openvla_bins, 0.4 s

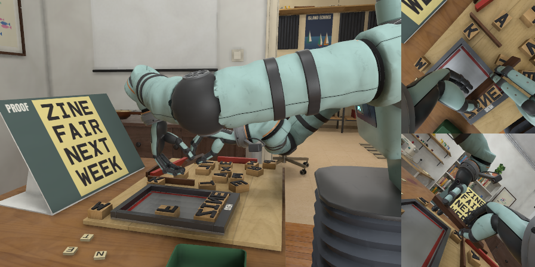R -11 62 781, -60 77 22, -76 -63 14, 3, tips 13 30 104, 18 46 105, 3 46 106. L -37 69 720, 80 59 -6, 56 -79 -25, 26, tips 11 -19 105, 17 -58 105, 3 -59 105. Base. Camera 313, 0 -99 -17

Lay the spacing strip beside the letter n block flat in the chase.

128 128 128 128 128 128 0 128 128 128 128 128 128 128 128 128 126 127 127 128 128 128 110 128 127 128 128 128 128 128 128 128 128 128 128
